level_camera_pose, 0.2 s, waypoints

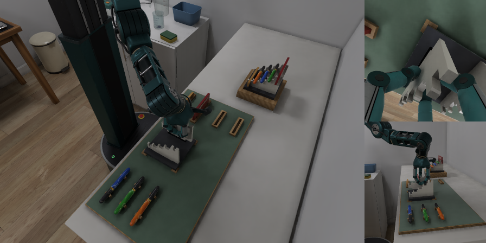R -13 610 455, -1 100 7, -53 5 -85, 3, tips 0 -16 152, 6 4 150, -5 3 151. Base. Camera 1526, 0 77 63, 100 0 0
R497653364499600507447505415003t500500500i500500500m500500500 B500500500

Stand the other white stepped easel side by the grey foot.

R497653364499600508448506415000t500516492i487493492m514491490
